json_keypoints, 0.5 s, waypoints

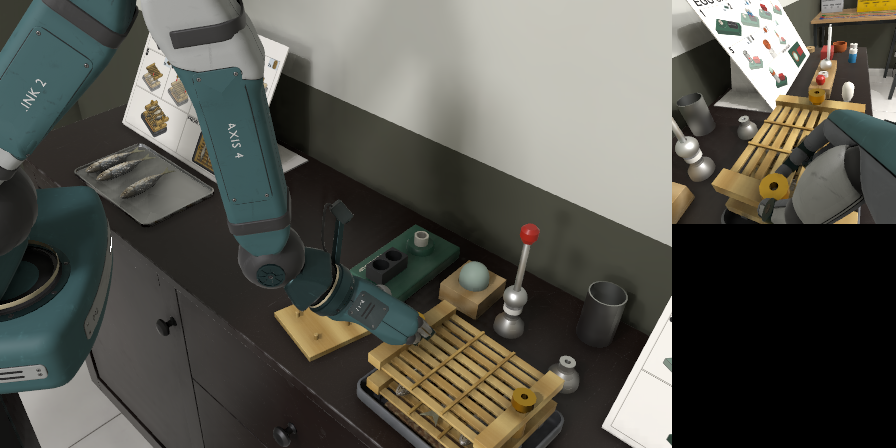R 543 -9 962, 50 50 -70, 60 -79 -13, 12, tips 15 28 124, 15 65 125, 7 45 63. Base. Camera 343 -625 1597, 12 79 -60, 99 -15 1
{"arm": {"points": [482.8, -69.5, 1046.1, 533.5, 3.1, 963.6, 552.6, -21.9, 959.5], "thumb": [14.5, 28.1, 123.8], "index": [15.0, 65.1, 124.6], "middle": [6.8, 44.6, 63.1]}, "base": [0.0, 0.0, 0.000]}

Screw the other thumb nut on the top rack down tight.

{"arm": {"points": [466.6, -71.8, 1030.7, 536.4, -2.0, 961.7, 547.4, -18.4, 959.1], "thumb": [17.1, 42.5, 119.7], "index": [16.9, 52.6, 120.9]}, "base": [-0.1, 0.0, 0.000]}
